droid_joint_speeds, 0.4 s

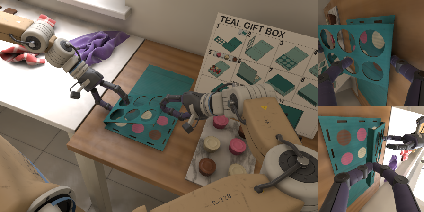R joints 94 41 -103 81 -38 37 50, 475 -139 109, 1 77 -64, -11 64 76, 0, tips 0 -3 145, 0 7 146. L joints 83 31 -104 92 -23 9 71, 449 18 45, 14 -77 -63, -11 62 -78, 69, tips 0 43 145, 0 -43 145. Torso joints 443. Base. Camera 17 -355 710, 58 30 -76, 53 -85 6

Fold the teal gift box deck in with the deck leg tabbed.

[0.13, -0.08, -0.14, 0.06, -0.19, -0.27, -0.03, 1.00, 0.000, 0.000, 0.000, 0.000, 0.000, 0.000, 0.00, 0.00, 0.00, 0.00, 0.00, 0.00, 0.00, 0.41, 0.000, 0.000, 0.000, 0.000, 0.000, 0.000, 0.000, 0.000, 0.000, 0.000]
